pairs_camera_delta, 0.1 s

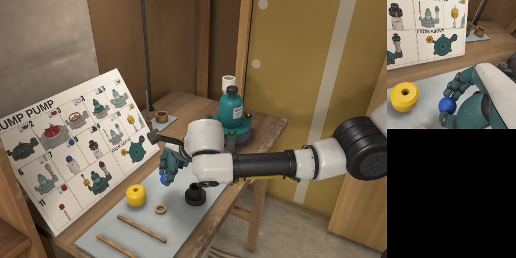R -71 123 804, -31 83 46, -21 -53 82, 25, tips 15 27 124, 24 65 126, 6 67 125, -10 42 60, -22 40 55. Base. Camera 1410, 0 -85 -52

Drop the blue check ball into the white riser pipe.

position x=+10 y=-51 z=+9 rotation rx=+2.8 ry=+2.0 rz=+1.8 grip=-15 thumb thumb_x=+0 thumb_y=+8 thumb_z=-1 index index_x=-1 index_y=-4 index_z=-1 middle middle_x=+0 middle_y=-5 middle_z=-1 ring ring_x=+0 ring_y=+1 ring_z=-3 little little_x=+0 little_y=+0 little_z=-2 | base forward=+0 left=+0 turn_left=+0.0
